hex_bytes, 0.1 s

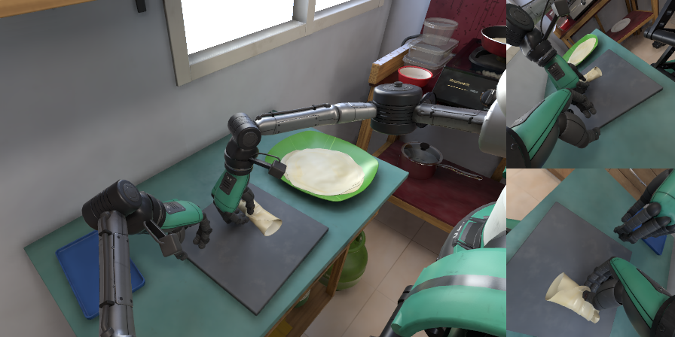R -15 572 512, 32 90 29, -67 43 -60, 5, tips 15 37 124, 21 57 125, 4 57 126, -13 56 122, -27 57 109. L -122 536 391, 0 100 -1, -65 0 -76, 25, tips 15 -26 124, 23 -67 125, 7 -67 125, -10 -40 66, -21 -39 59. Base. Camera 611, 0 65 76, 100 0 0

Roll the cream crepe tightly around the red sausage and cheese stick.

80480A7FE77B7FE7FFE5B8017F17FC7FF8107FF80080E80280080E80080081A802800800800800800800BCC800800800800800800800800800800800800800800800800800800
